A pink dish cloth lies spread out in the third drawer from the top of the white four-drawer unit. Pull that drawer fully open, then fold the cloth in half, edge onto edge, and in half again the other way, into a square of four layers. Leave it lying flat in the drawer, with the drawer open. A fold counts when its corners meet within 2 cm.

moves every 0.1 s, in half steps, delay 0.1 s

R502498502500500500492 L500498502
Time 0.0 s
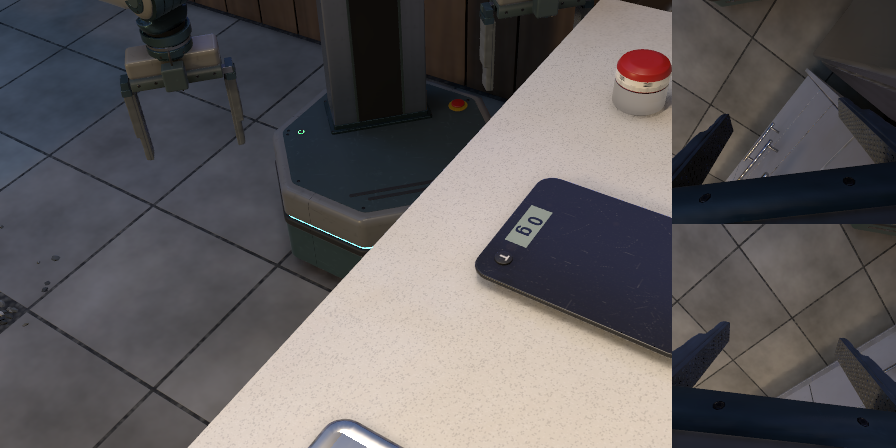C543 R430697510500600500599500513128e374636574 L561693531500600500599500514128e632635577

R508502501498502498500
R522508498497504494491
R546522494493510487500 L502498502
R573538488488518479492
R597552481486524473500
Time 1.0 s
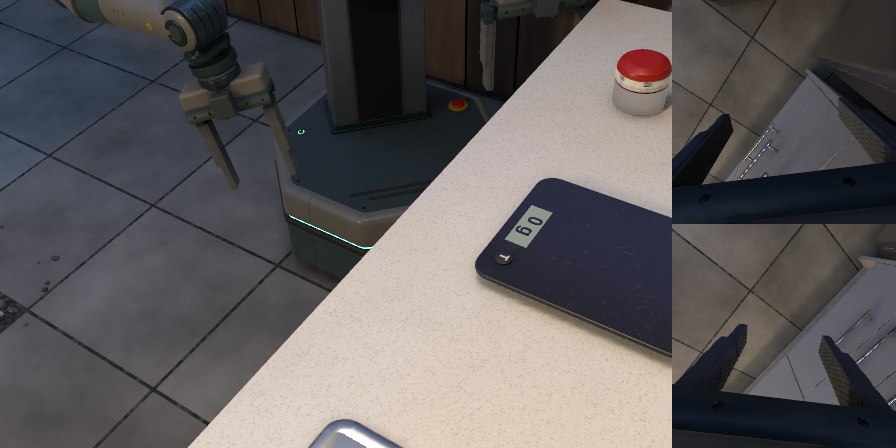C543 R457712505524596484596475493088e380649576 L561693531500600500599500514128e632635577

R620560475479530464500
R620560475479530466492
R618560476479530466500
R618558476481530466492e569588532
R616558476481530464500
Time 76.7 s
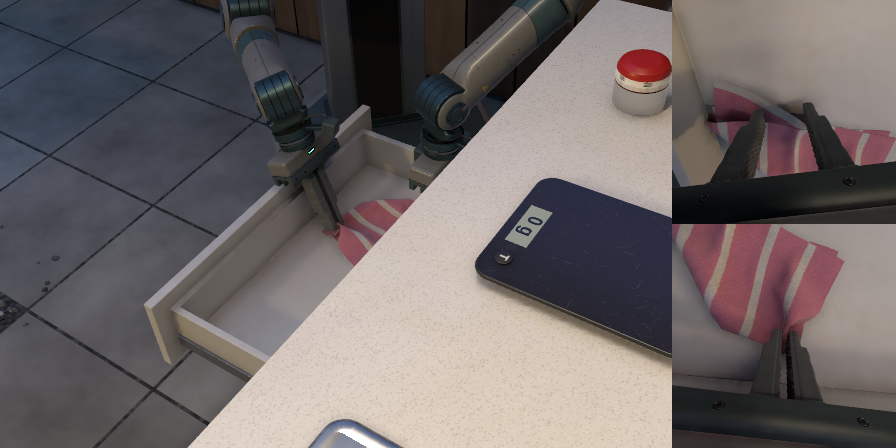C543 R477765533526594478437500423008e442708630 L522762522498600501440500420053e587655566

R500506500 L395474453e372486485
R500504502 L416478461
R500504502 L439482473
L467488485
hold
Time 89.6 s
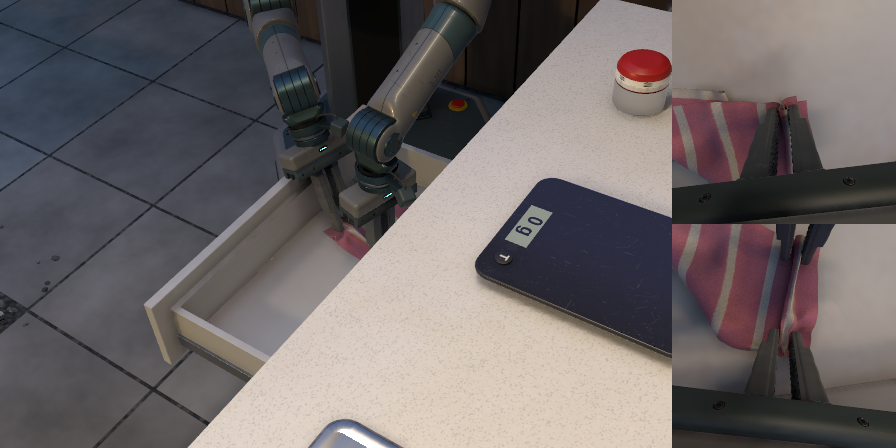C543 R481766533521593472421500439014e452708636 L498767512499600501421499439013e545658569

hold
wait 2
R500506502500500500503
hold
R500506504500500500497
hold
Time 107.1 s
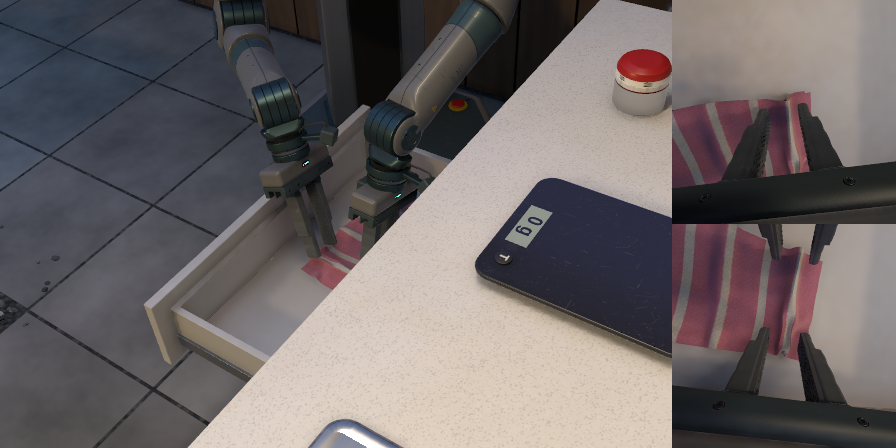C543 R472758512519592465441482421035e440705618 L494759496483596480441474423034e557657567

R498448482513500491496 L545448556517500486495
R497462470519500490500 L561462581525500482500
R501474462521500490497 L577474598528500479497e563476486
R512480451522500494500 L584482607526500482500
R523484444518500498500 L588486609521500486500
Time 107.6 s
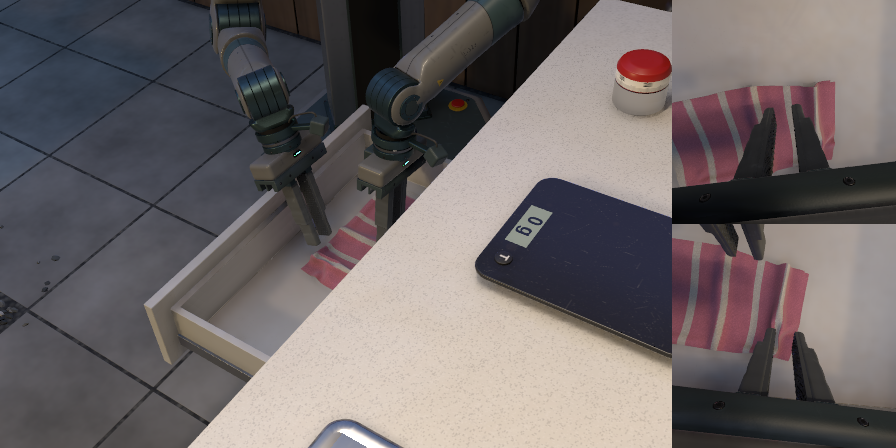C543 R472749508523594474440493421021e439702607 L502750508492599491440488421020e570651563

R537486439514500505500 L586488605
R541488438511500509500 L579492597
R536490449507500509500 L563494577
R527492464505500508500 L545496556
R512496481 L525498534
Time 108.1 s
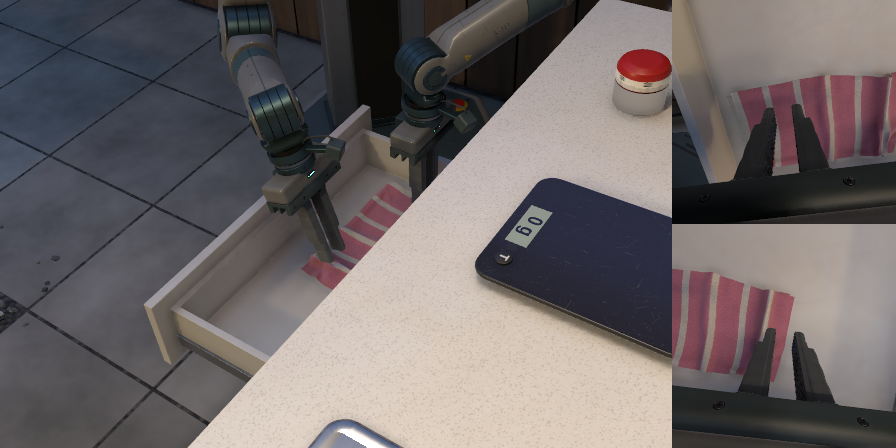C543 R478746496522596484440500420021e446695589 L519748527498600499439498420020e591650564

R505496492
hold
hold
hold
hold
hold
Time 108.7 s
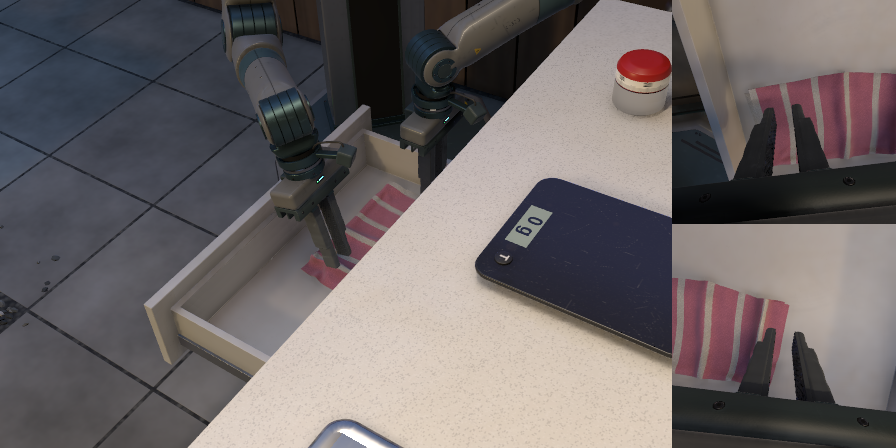C543 R480746493520597485440500420021e448693585 L522747531498600501439499420020e595650566

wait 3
R498508504500500502491 L492508505
R497518506502500502486 L483518510
R493538513 L468538519
R491552515502502504500 L456554524
R488566519502502504500e495508510 L448564529500500498500
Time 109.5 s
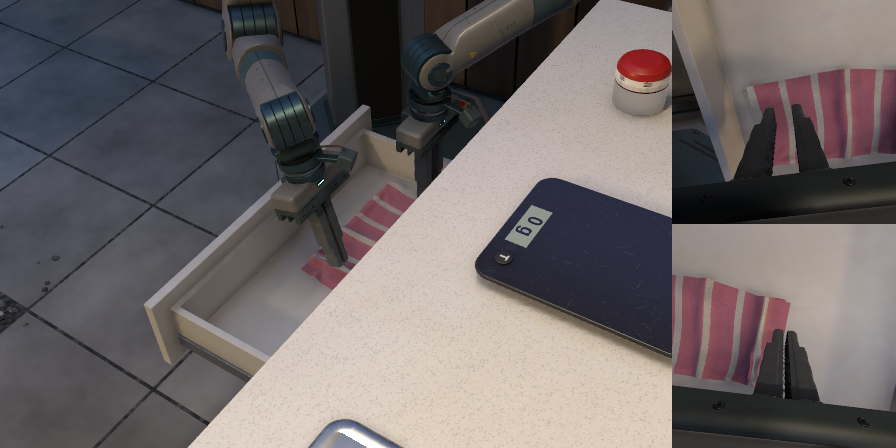C543 R479749494519597486440500420004e448693586 L520750532498600501439499420020e592652566

R490566519502500504500e495506508 L450566528
R491562517e497504506 L462560521
R495552510500500502500e500502502 L475550516500500500500
R499540506 L489540507
R500532504 L496530504
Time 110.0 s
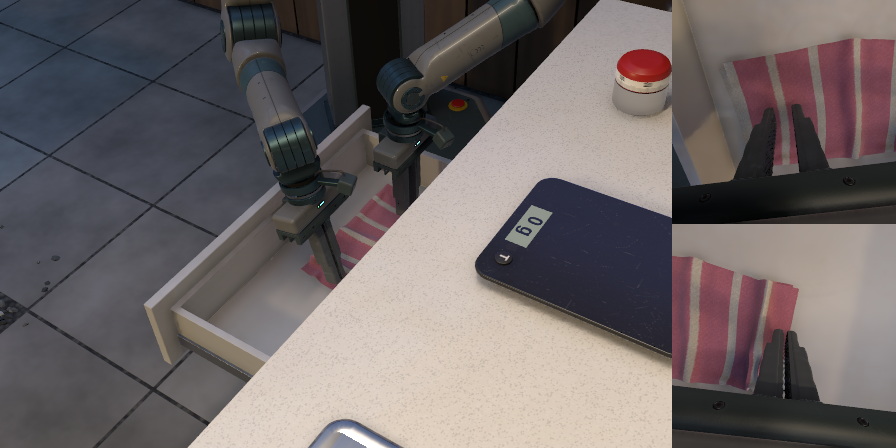C543 R477762497517598487439500420004e448694588 L511763537499600501439500420020e581660569

R498520500 L500518502
R496510496500500500500 L500510502
R491502489500500500497 L500504502500500500497
R486502481
R482502477500500500506
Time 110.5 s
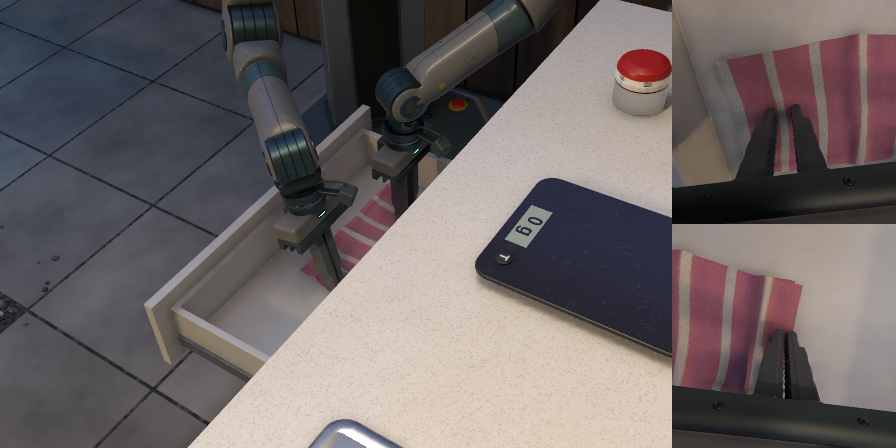C543 R477766496516598487439500420000e448693587 L510767537499600501439500421017e579662570

R480500478500500500513 L500504502500500500510
R482494483 L502498500
R487484493498500498509 L504488498500500500508
R492464505495500494500 L505470492e509480487
R498444518493500493504 L507452483500500502505e512468481
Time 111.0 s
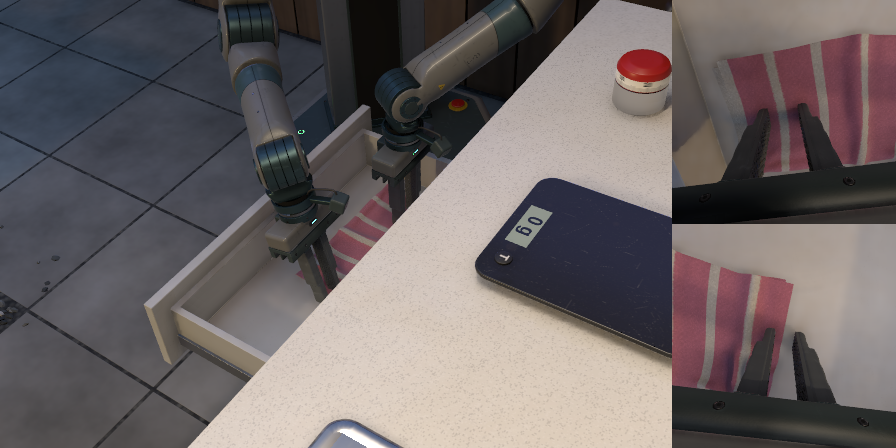C543 R473765492517598487439500420023e446692585 L510767537499600501439501421034e580661569

R506432542491500491500 L506438471
R514428563491500491505 L505432461500500500506
R524434586493500491500 L502434452
R531438604495500490505e492542593 L497436446500500500505
R538442613495500492500e497540599 L495438442
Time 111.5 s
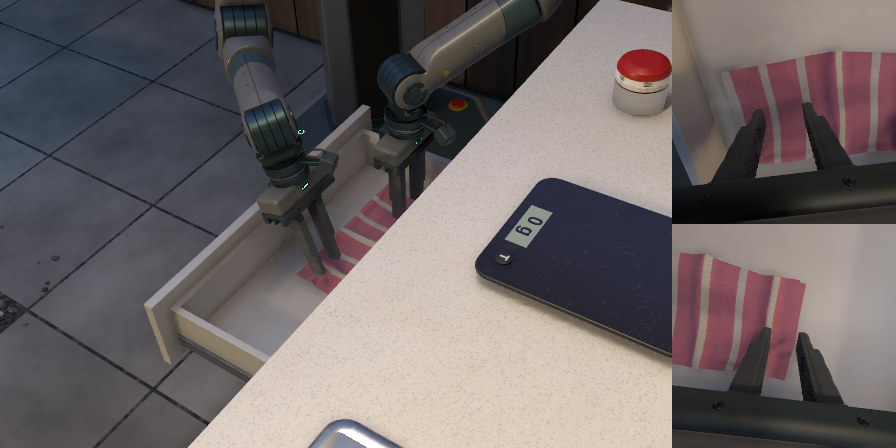C543 R475752503523595481439499421037e443700600 L511755530499600501439500421050e581653565

R541444619495500492500e499536598 L493438440
R540446615495500492500 L493440442
R536450609495500492500 L493444448
R530460588 L496454458
R522472564500498496503 L497468470500500500503
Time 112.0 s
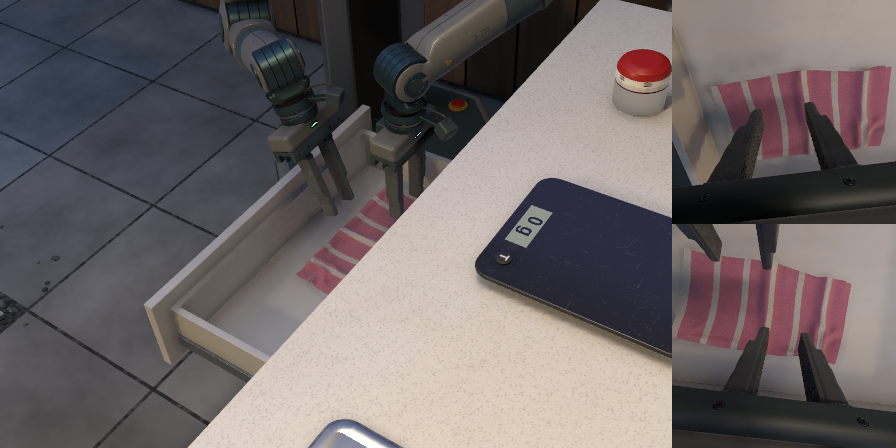C543 R482742524528593478439499421037e443706617 L510744519499600501439500421050e578647561

R513484537 L498480482
L499490492
hold
hold
hold
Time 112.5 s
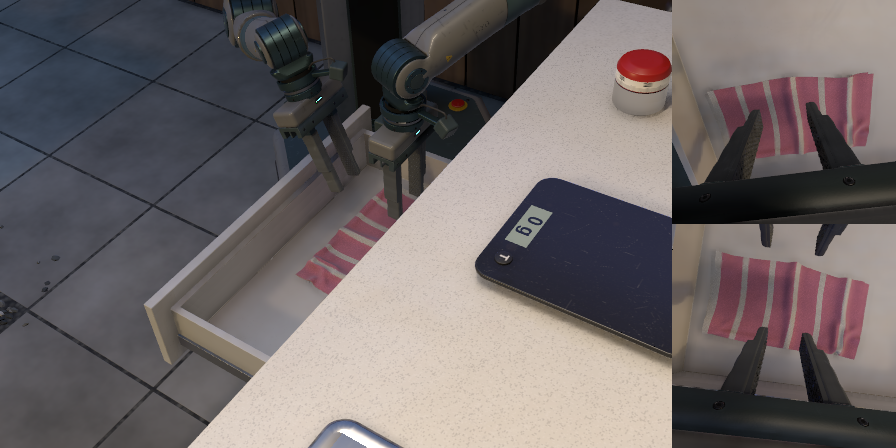C543 R485739532530593478439500420040e444707624 L509740515499600502439500421053e576645560

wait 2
R502512502 L500512502
R504528502498502500500 L498530502
R506560503e500502520 L494560505498502500500
R506586503500504500500e500504526 L493586507
R506602503500504500500e502504528 L493600507
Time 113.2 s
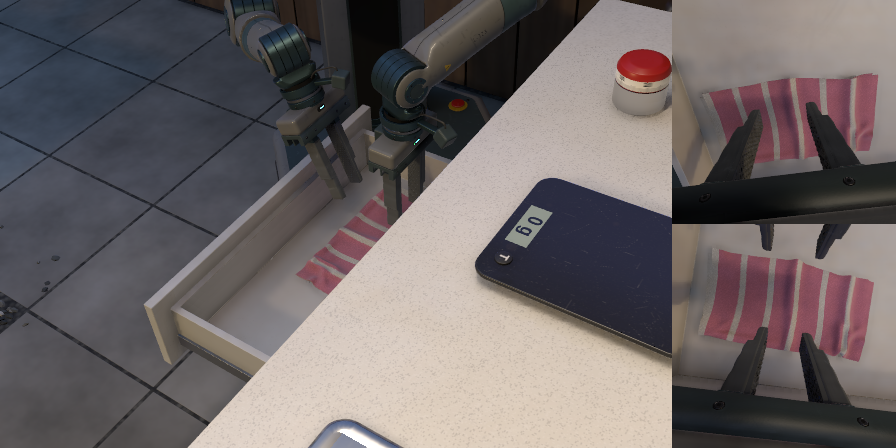C543 R485745532529593477439500421040e444707625 L509746515499600501439500421053e575647561

R506602503e506504526 L493602507498502500500
R506584503e506502518 L496586504
R502564504 L496568504
R500542502 L498544502
R500526502 L500528502
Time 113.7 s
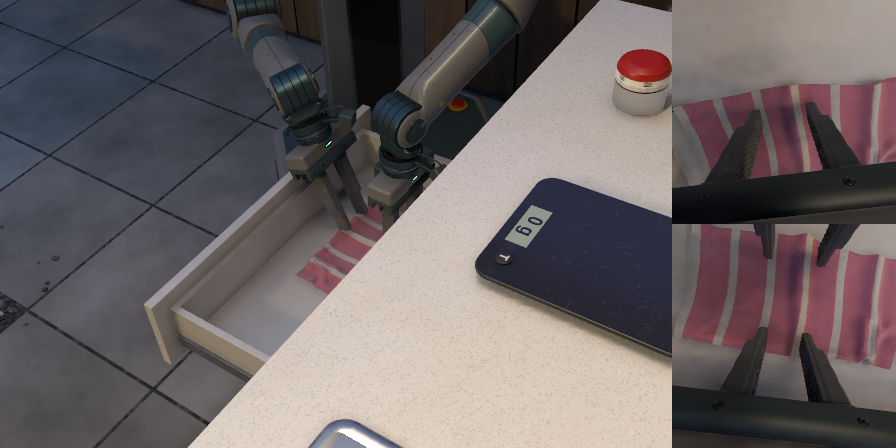C543 R486763532529593477438500422040e445708630 L507764516499600501438500421053e565658566

hold
hold
R502500500498502500497 L500500500500500500497
hold
hold
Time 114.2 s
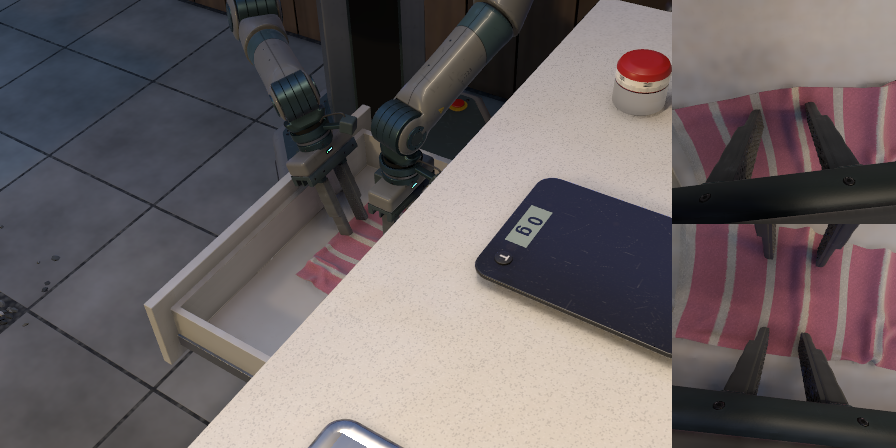C543 R486766532529593476437500422037e445708631 L507767516499600501438500421050e562659568

R500498502500500500500
R500498502
L502498502
R500498500500500500503
L502498502500500500503
hold
R500498502500500500497
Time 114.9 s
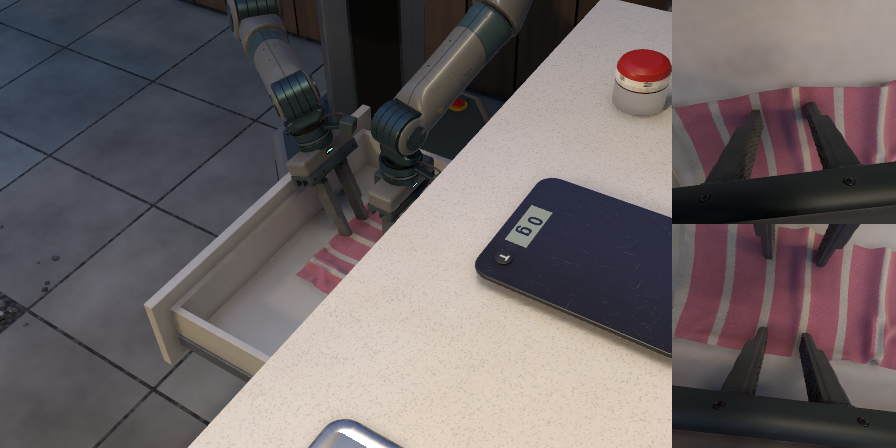C543 R486766532529593476437500422040e445708631 L507767516499600501438500421053e562659568

L500500502500500500497
R500502502
R500504500 L500504502
R500506500
R500508502
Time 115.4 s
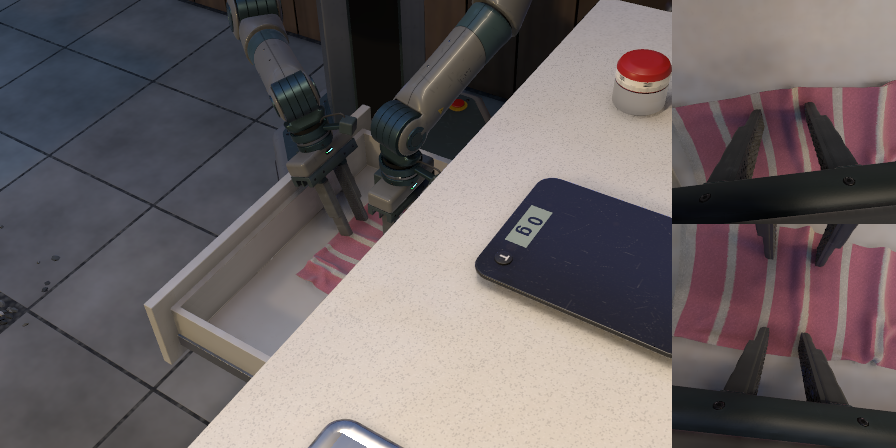C543 R486766532529593476437500422037e445708631 L507767516499600501438500421050e562660568

L500506502
R500508502500500500503 L500506502500500500490
R500506502 L500504502500500500490
hold
L502506504
R500506502500500500497 L502506504500500500490
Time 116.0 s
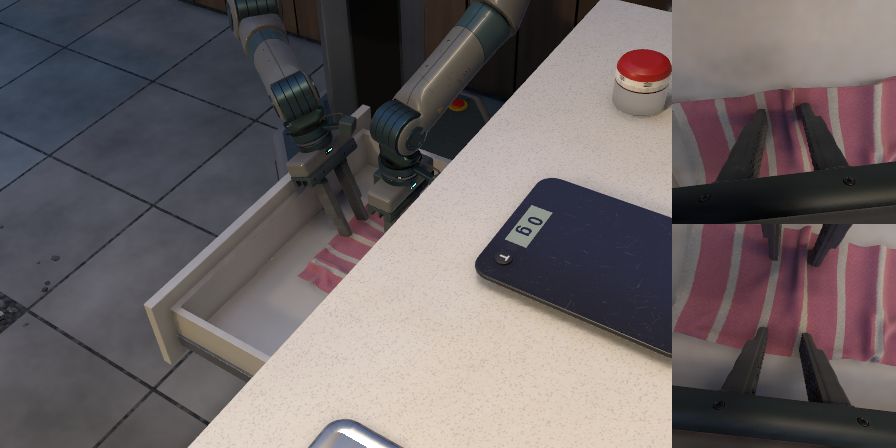C543 R486766532529592476437500422039e445708631 L507767516499600501438500422040e561660568

L502504504
R500504502502500500490 L502504504500500500490
R500506502502500502490
L502506502500500500497
hold
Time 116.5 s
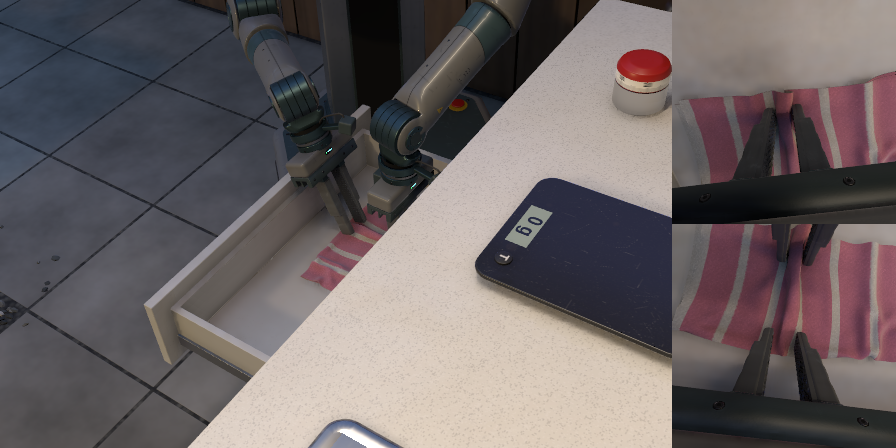C543 R486766532530592476437500422027e445708630 L507767516499600501438500422021e561660568

R500504502500500500490 L502504502500500500493
hold
R500506504500500500497
hold
R500506504500500500493 L502506504500500500496
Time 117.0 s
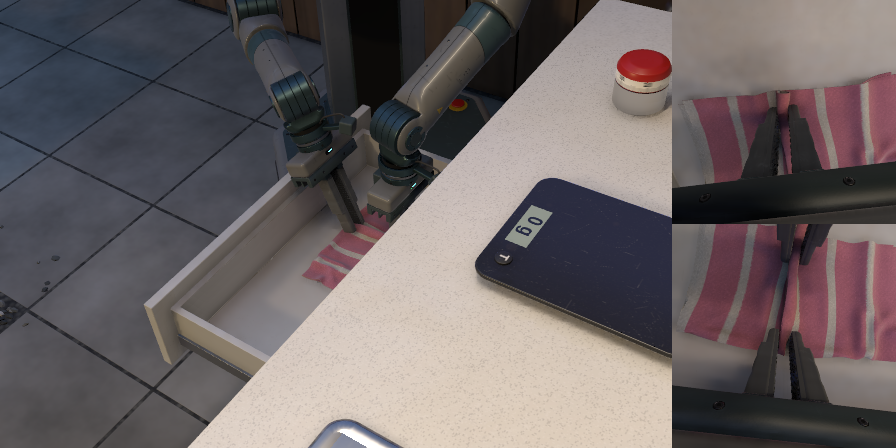C543 R486766532529592476437500422014e445708631 L507767516499600500438500422012e561660568

R500506504502502500500 L502504504500504500500
R500506504504506500500 L502504504500506500500
R500506504502502500500 L502506502500502500500
R500506504500498502500 L502506502500498500500
L502504502500496502500
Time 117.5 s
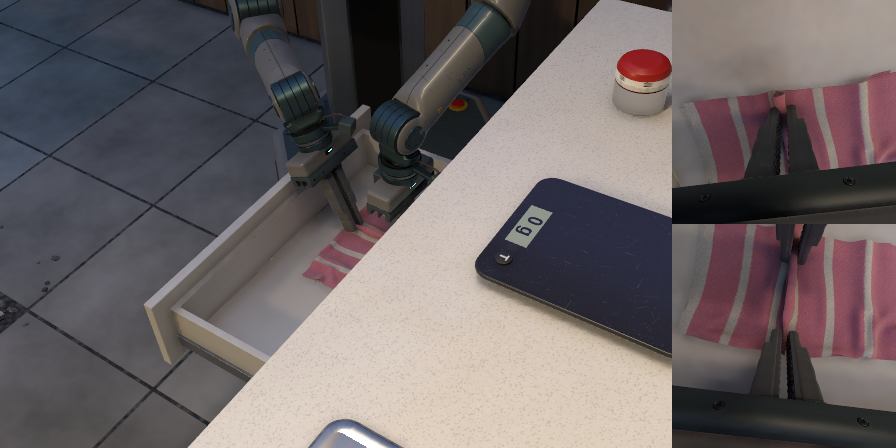C543 R486766532529592476436500423008e446708631 L507767516499600500437500423008e561660568

hold
hold
hold
R500504504 L502502504
R500502504
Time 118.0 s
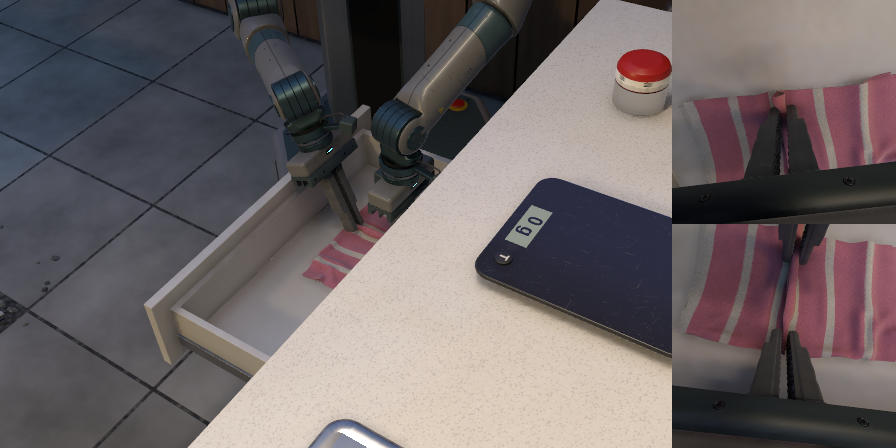C543 R486766532529593476437499422008e446708631 L507767516498600500438499422008e562660568

R500500502 L502498502
hold
R500498502
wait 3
R502496502 L500494502
R502494502 L500492502
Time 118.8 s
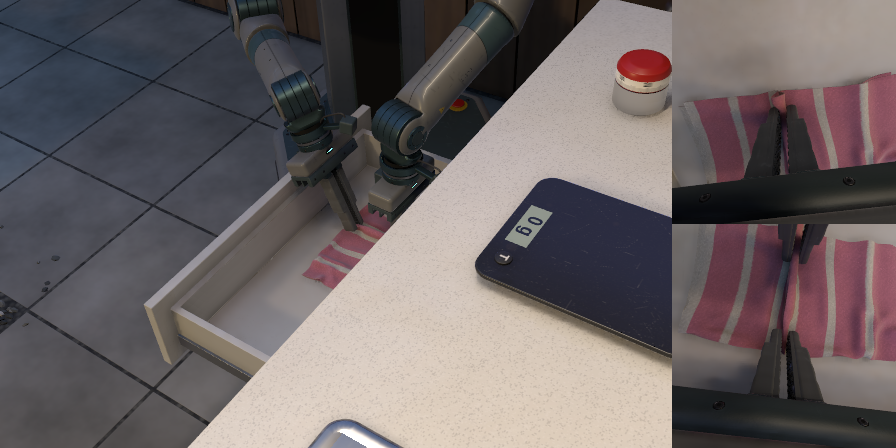C543 R486766532529593476437500422008e446708631 L507767516498600501438499422008e563660568

R500490502 L500490502
R500490502500500500519 L500490502500500500519
L502492502
L502494502
hold
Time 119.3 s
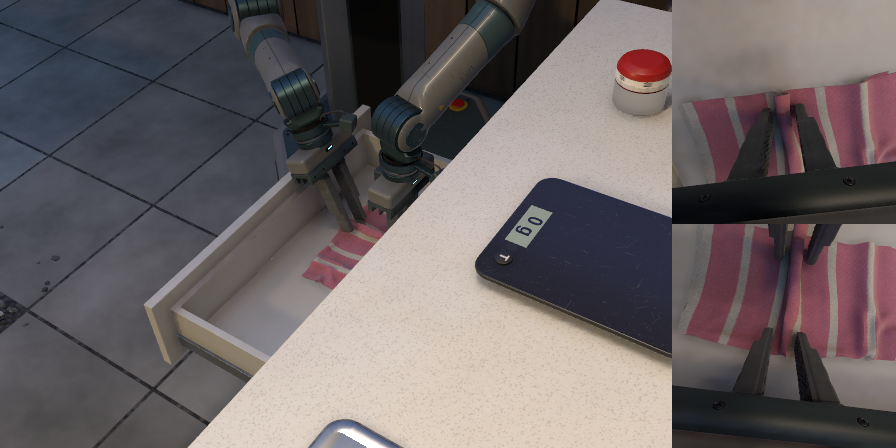C543 R486765533529593476437500422027e446708631 L507765516498600500438499422027e564659567

hold
R502498502 L502500504
R504500504 L503500506
R505502506 L505502508
R505504508 L505504508
R505506506 L505506508
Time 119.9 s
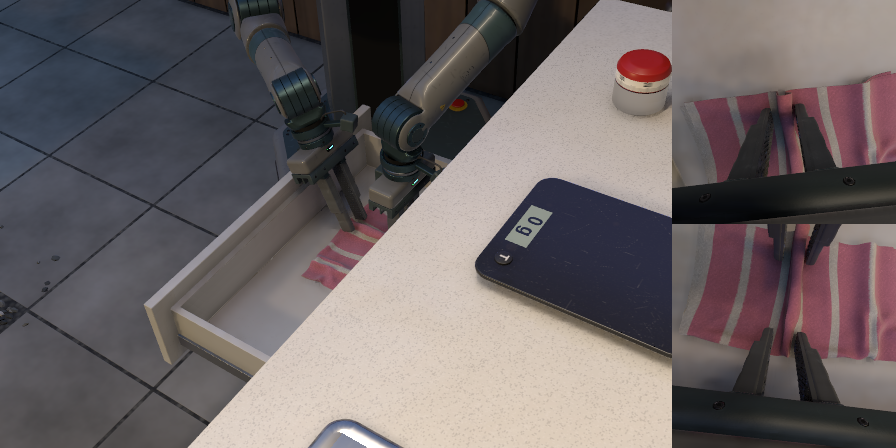C543 R487765533529593476437500422027e446708631 L508766516498600501438499422027e565659567

R505506506
L502502504
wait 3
R500500502 L502500502
R500502502 L500502502
R500506502 L500506502
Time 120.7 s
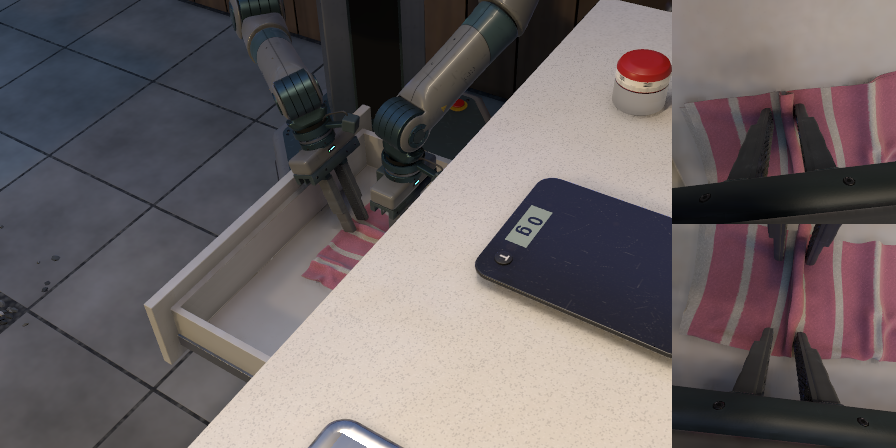C543 R487766534529593476437500422027e446708632 L508767517498600501438499422027e565660568

R500508502 L500508502
hold
hold
R500508502500500500490 L500506502500500500490
R500506502500500500490 L500506502500500500490
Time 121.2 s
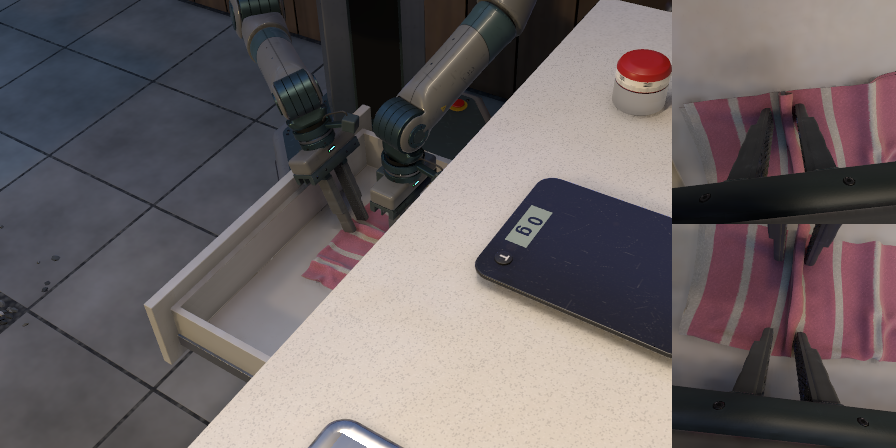C543 R487766534529593476437499422027e446708632 L508767517499600500438499422027e564660568

hold
L502504502
R500506502502500500494 L502504502500500500494
hold
hold
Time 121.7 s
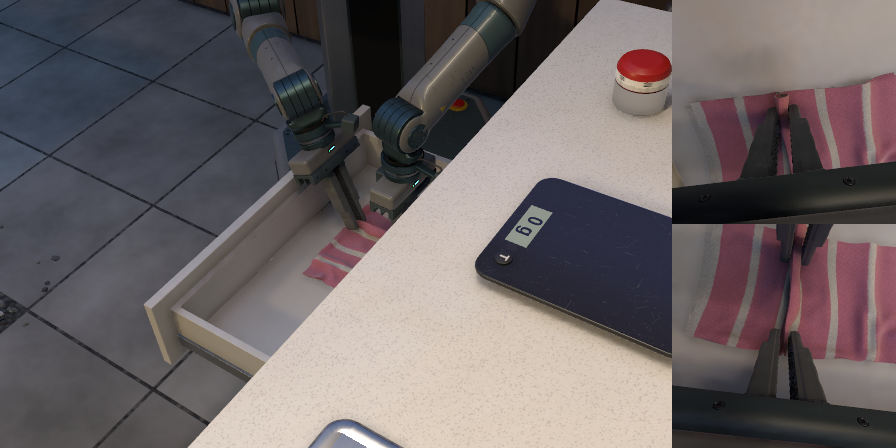C543 R487766533530592476437500422012e446708632 L508767517499600500438500422012e564660568

L502506502
R498506502500502500496 L502506502500500500496
R498506502502504500500 L502504502500504500500
R500506502502504500495 L502504502500504500495
R500506502500500502500 L502504502500500500500
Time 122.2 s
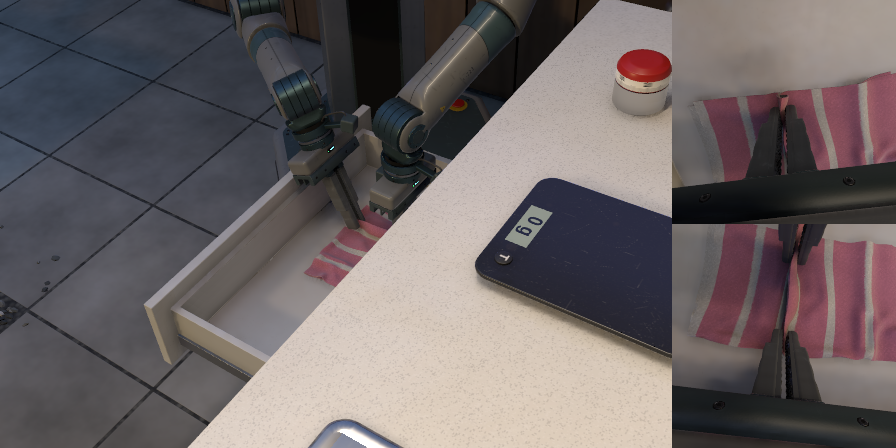C543 R487766533530592476436500423003e446708632 L508767517499600500437500423004e564660568

R500506504500496502500 L502506502500496500500
hold
hold
hold
R500502502 L502502502
R500500502 L502500502
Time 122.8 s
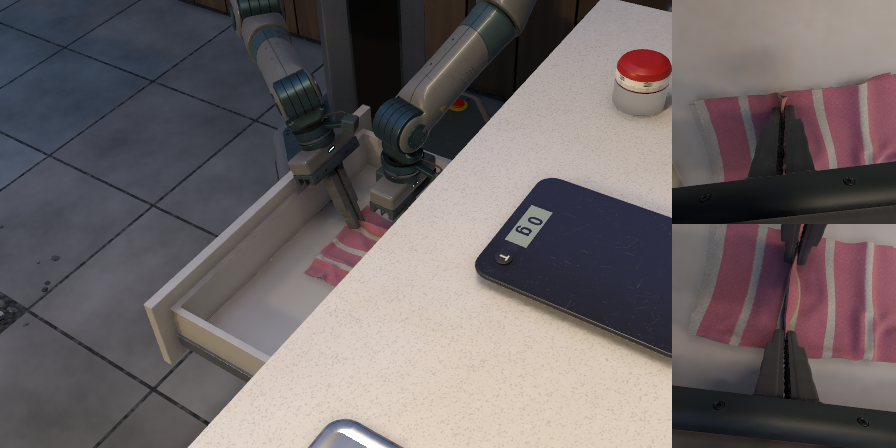C543 R487766533530592476437500422003e446708632 L508767517499600501438500422004e564660568

R500496502 L502496502
R500494502500500500517 L502494502500500500516
L502494502
hold
R500496502
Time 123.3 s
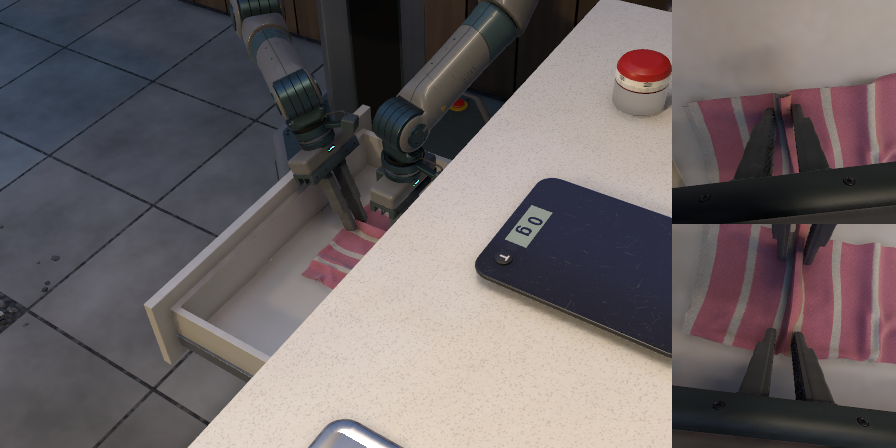C543 R487766533530593476437500422020e446708632 L508767517499600501438500422020e565660568

hold
R498500500 L500498500
R498502498 L498500498
R498504496 L496502498
R498504496 L496504498
R498504496 L498506498
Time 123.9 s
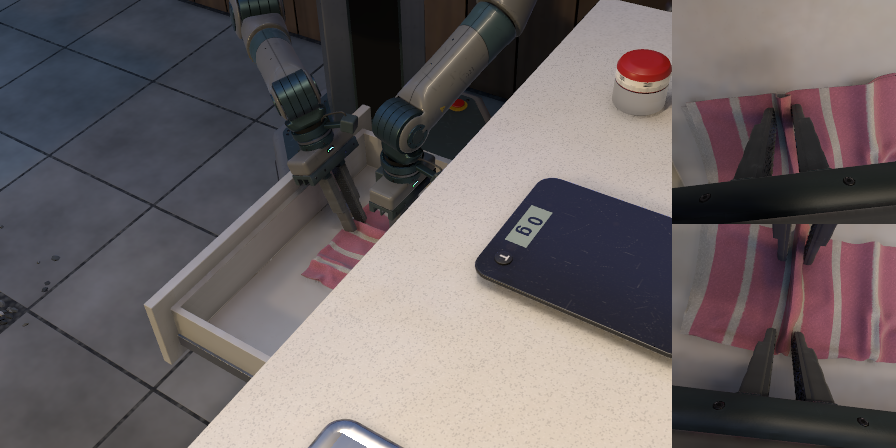C543 R487766533530593476437500422020e446708632 L508767516499600501438500422020e564660568

R498506498 L498506498
hold
hold
hold
hold
hold
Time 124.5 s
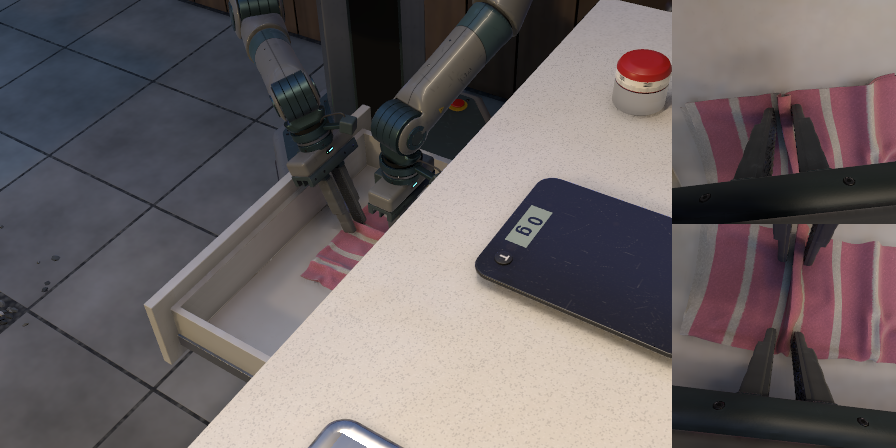C543 R487766533530592476437500422020e446708631 L508767516499600501438500422020e562660568

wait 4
R498506500500500502490 L500504502500500500490
R498506500500500502490 L500504502500500500490
hold
R500506502500500500503 L502506502500500500503
R500506502500500500497 L502506502500500500497
R500506504502502500500 L502504504500504500500
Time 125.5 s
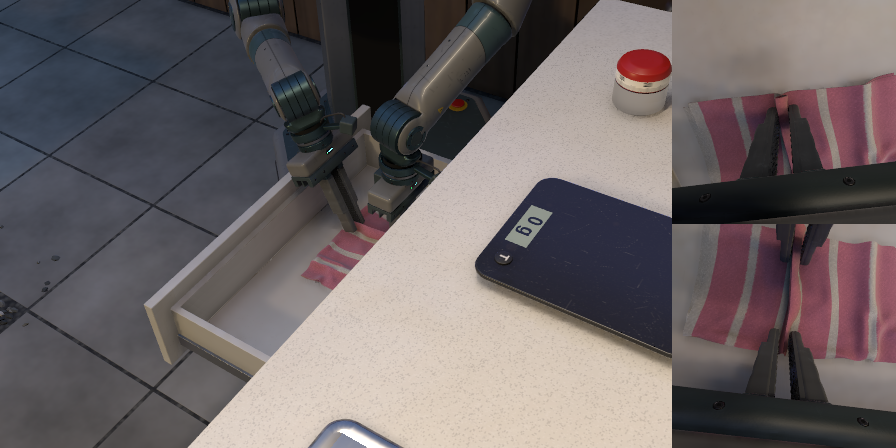C543 R487766532529592476437500422013e446708631 L507767516499600501438500422013e562660568

R500506504502504500495
L502506504
R500506504500498502500 L502506502500498500500
L502506502500496500500
hold
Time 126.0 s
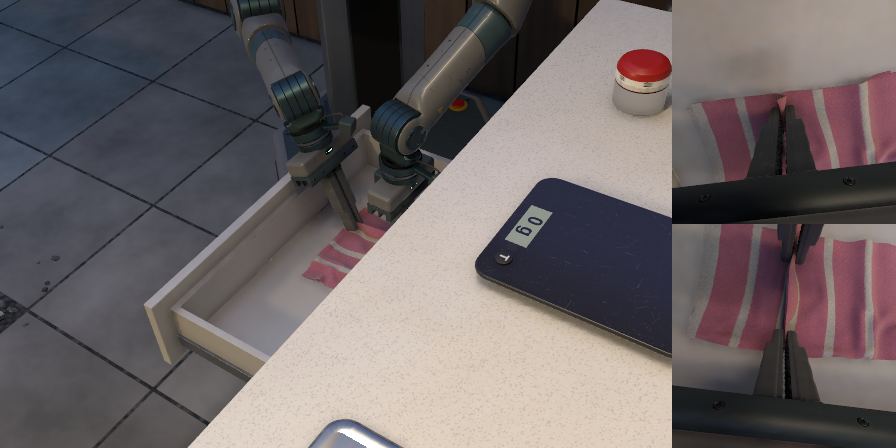C543 R486766532529592475436500423004e447708631 L507767516499600500437500423005e562660568

hold
hold
R500504504 L502504504
R500502504 L502502504
R500500504 L502500504
R500498504 L502498504
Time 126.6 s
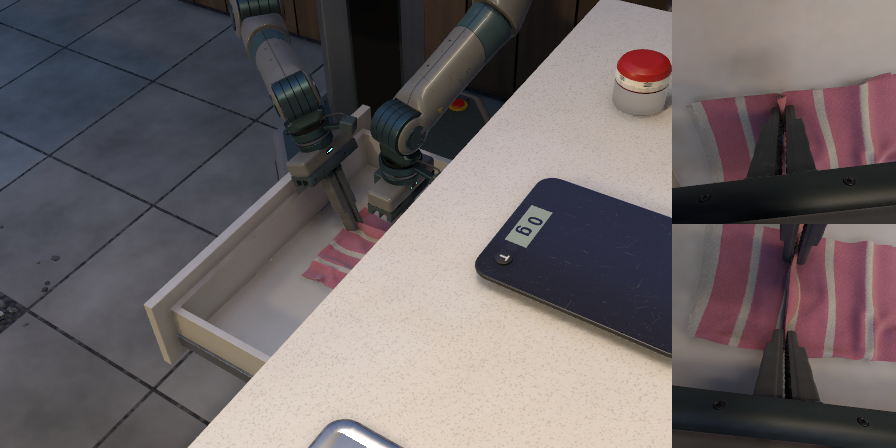C543 R486766532529593476437499422004e446708631 L507767516499600501438500422005e562660568

hold
L500498502500500500495
L500498502
hold
hold
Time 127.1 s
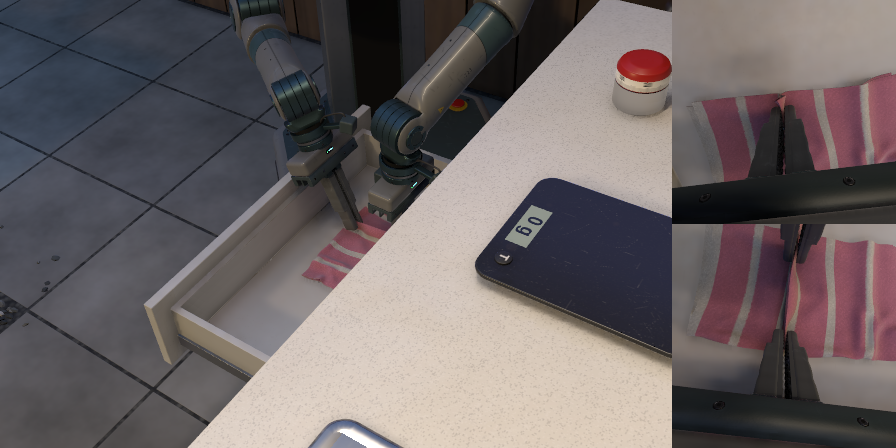C543 R486766533529593476437500422004e446708631 L507767516499600501438500422004e563660568

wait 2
R502494502 L502494502
R502486502 L502486502
R504474502500498500500 L502474502500500502500
R504460502 L502460502
R506440501 L506444503
R508424505 L508428505
